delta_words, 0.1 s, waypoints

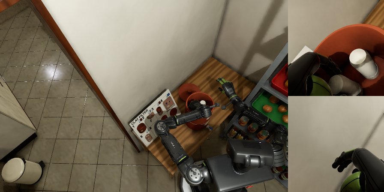R 401 1328 775, -30 58 76, -20 -82 54, 55, tips 15 12 125, 24 82 126, 6 82 125, -10 40 66, -21 39 60. L 213 1366 596, 0 100 0, 37 0 -93, 40, tips 15 -18 125, 24 -73 126, 7 -73 126, -10 -40 66, -22 -39 60. Base. Camera 1645, -11 88 47, 99 13 0

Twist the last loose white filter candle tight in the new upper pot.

R left 1 tipaway 0 open 1t500499500i500500500m499498500r500500499l500500500 L left 1 tipaway 0 close 16t501484497i499504499m499504498r500500497l501499498 B500500500
